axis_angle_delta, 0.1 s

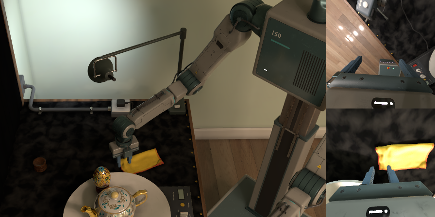R 499 -443 61, 0 0 -100, -93 38 0, 36. L 724 239 236, 0 0 -100, 0 -100 0, 110. Camera 1374 432 1543, -57 -45 -69, -66 75 6

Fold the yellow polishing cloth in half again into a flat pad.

right position: -0.4 -0.7 -2.8; rotation: 0.23 0.97 0.00 2.6
left position: 0.0 0.0 0.0; rotation: -0.27 -0.96 0.01 0.1
